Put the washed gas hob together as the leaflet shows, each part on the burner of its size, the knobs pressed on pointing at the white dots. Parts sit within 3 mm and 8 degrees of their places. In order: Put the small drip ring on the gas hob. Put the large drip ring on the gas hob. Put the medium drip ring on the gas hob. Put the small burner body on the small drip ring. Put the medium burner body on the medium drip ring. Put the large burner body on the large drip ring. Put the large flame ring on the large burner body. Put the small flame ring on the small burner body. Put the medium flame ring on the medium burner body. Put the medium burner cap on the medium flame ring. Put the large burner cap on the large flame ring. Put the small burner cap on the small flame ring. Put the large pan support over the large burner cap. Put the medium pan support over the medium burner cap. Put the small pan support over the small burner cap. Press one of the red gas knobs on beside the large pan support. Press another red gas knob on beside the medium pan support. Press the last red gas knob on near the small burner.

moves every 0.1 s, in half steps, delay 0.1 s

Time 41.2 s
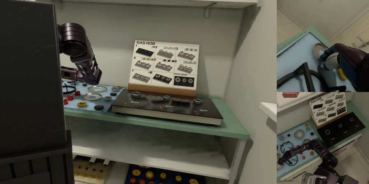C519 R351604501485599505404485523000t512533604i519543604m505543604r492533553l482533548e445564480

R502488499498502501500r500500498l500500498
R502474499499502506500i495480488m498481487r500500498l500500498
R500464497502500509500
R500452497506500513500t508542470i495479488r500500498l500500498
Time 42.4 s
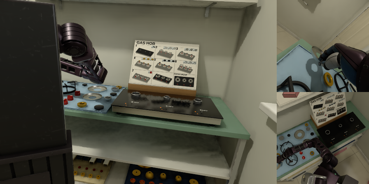C519 R351584501467594510409466522000t513535604i520544605m505545605r492534548l482534543e452562481

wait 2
Rm498478484r499501499
hold
Re496508495
Re487530477
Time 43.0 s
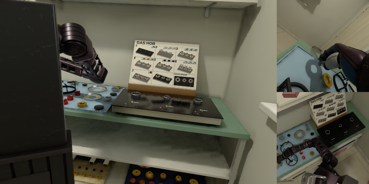C519 R351583502466594510409465522000t513535604i520544605m505545605r491536547l482535543e453562481

R497500497e476550461
Re465560448
Re459560446
Re453554443
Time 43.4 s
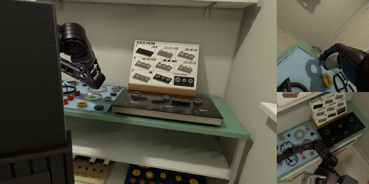C519 R351583502466594510409465522000t513535604i520544605m505545605r491536547l482535543e449569475

Re446548441
R504498499e458536449
R519494498503500503500t507539472
R537490501505502506500
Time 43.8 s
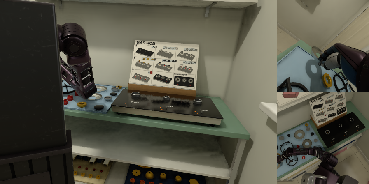C519 R351583502466594510409465522000t513535604i520544605m505545605r491536547l482535543e440578464

R559488503505502509500
R577486502506504511500
R592484502504504512500
R603484503505506509500
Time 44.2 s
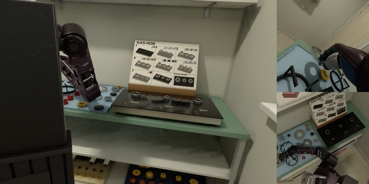C519 R361581502461591513411459522000t513535604i520544605m505545605r491536547l482535543e448580461

R612486504504508507500
R616490503502508506500
R616494503501508504500
R616496503501510502500
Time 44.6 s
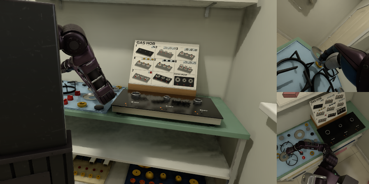C519 R382578503457588518415454525000t513535604i520544605m505545605r491536547l482535543e468580455

R616496503501510502500e593474450
R617496500501512502500
R617498500501512502500
R617500500500512500500
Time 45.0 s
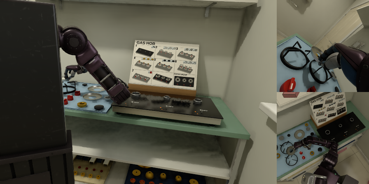C519 R405577504457587521418452530000t513535604i520544605m505545605r491536547l482535543e486574446

R617500500500514500500t507539473m498478483e563466435
R615500499499514498500
R616500496499516498500
R613500493499516498500
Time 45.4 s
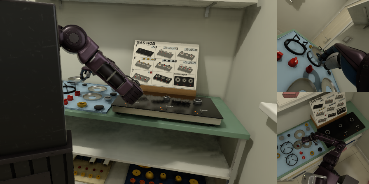C519 R427577504458587525421451537000t513535604i520544605m505545605r491536547l482535543e499568434

R613502490500518500500
R614502487500520500500
R612502486500520500500
R614500485499522498500
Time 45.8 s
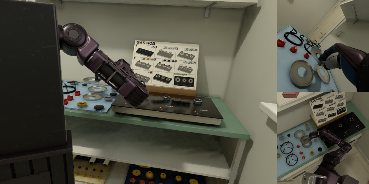C519 R449576503461587530426451546000t513535604i520544605m505545605r491536547l482535543e503565421

R614500482497524500500
R613502477497524500500
R612502473500526500500
R611502469500526500500
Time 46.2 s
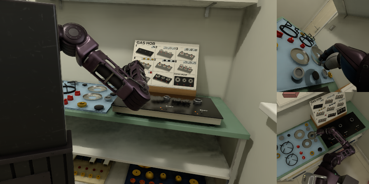C519 R471576500466587535433451556000t513535604i520544605m505545605r491536547l482535543e504564410

R614504466499528498500
R614502466497530500500
R613502465497532500500
R611502461498532501500
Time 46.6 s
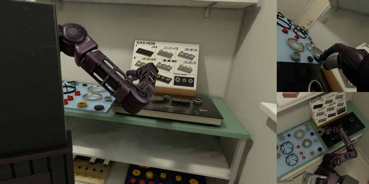C519 R492576494473587540444452567000t513535604i520544605m505545605r491536547l482535543e502563402

R610502457500532500500
R608504456500532500500
R604508457499534498500
R602514458497534500500
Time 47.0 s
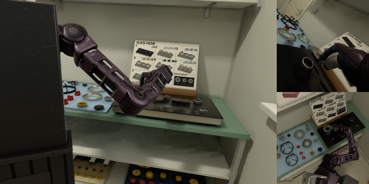C519 R514576487481587545459451577000t513535604i520544605m505545605r491536547l482535543e501562396

R599516460500534500500
R595516464500532500500
R586518466500530500500
R574522471497524500500
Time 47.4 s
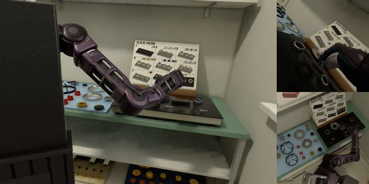C519 R534578480491587548476451584000t513535604i520544605m505545605r491536547l482535543e501562394

R561526476497520500500t507538474i494477486m498477483
R544526485499516498500
R528524490
R513518494500506500500
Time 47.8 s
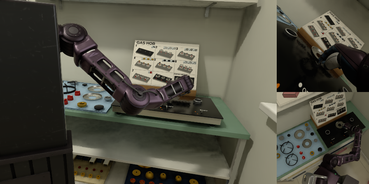C519 R547582476498588548488452587000t513535604i520544605m505544605r491536547l482535543e502561395

R504510499
R500504500
hold
hold
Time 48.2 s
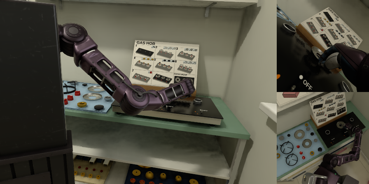C519 R549585475499588548490452587000t513535604i520544605m505544605r491536547l482535543e502562396

hold
hold
hold
R495498504
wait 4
R495500504
hold
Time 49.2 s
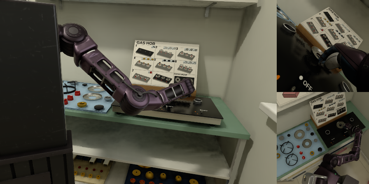C519 R549585475499588548490452587000t513535604i520544605m505544605r491536547l482535543e502562396

R496502501
R497506500
R497508500
R496510501
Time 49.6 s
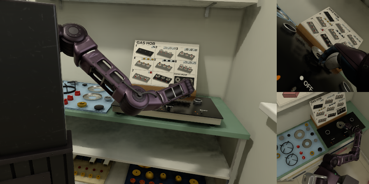C519 R549586475499588548490452587000t513535604i520544605m505544605r491536547l482535543e501562396

R496512501
R496512501
R497510503
R497506503
